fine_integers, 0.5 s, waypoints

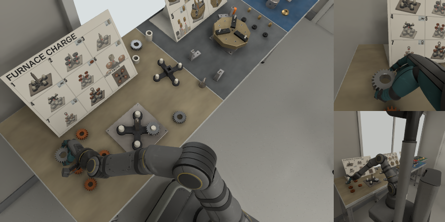R 632 100 50, 42 49 -76, 76 -65 0, 33, tips 12 7 105, 12 70 105, 5 37 56. Base. Camera 290 110 912, 14 -39 -91, -83 -55 10
63167,10036,5044,-24622,-11261,-9012,3346,1243,723,10476,1166,6992,10529,517,3665,5596,0,0,0

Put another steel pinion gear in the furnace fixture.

57032,4805,7044,-27481,-6110,-10019,1869,1412,2910,10184,1449,4893,10183,517,3719,5360,1,0,0
